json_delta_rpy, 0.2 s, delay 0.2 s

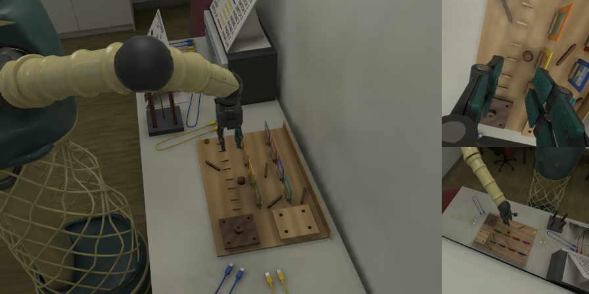R 662 -285 1047, -1 0 -100, 99 -12 -1, 40. Base. Camera 367 -1327 2068, 17 70 -70, 96 -29 -5

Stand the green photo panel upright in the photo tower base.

{"arm": {"position": {"x": 19.9, "y": -37.2, "z": -11.8}, "rotation": {"roll": -0.2, "pitch": -0.2, "yaw": -0.4}}}
